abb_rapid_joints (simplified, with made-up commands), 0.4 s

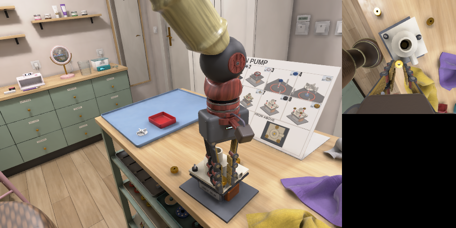R joints 14 11 34 99 0 36 -82, 530 -125 101, 0 0 -100, 92 -38 0, 23. Torso joints 255. Camera 209 -385 466, 54 73 -42, 77 -63 -11
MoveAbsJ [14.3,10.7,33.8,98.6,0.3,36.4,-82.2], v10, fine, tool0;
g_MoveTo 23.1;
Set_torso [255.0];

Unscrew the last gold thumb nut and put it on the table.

MoveAbsJ [14.0,11.7,33.5,97.4,0.4,37.0,-131.0], v30, fine, tool0;
g_MoveTo 38.4;
